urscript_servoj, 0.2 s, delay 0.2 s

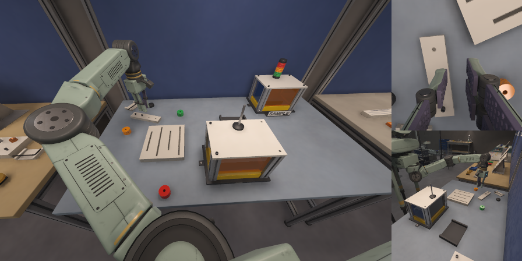R joints -41 107 87 64 75 101 102, 840 81 123, -2 0 -100, -80 60 1, 22. Torso joints 618. Base. Camera 235 -22 500, 69 -19 -70, -27 -96 0
servoj([-0.7121, 1.8754, 1.5181, 1.1102, 1.3079, 1.7622, 1.7853])
rq_move(208)
set_torso([0.618])
set_base([0.000, 0.000, 0.0000])

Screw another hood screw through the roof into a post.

servoj([-0.5108, 1.7916, 1.6240, 0.6631, 1.3888, 1.7111, 1.7004])
set_base([0.000, 0.000, -0.0001])
